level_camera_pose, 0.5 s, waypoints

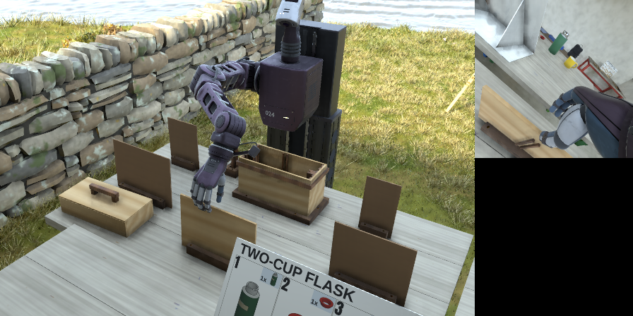R -58 694 993, 0 100 0, -55 0 -83, 35, tips 13 15 104, 18 63 105, 3 63 105, -10 64 102, -23 65 92. Base. Camera 893, 0 49 87, 100 -1 0
R485673498500600500445500417035t500500500i500500500m500500500r500500500l500500500 B500500500

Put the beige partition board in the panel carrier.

R485682499500600500445500417035i500501500l500501500
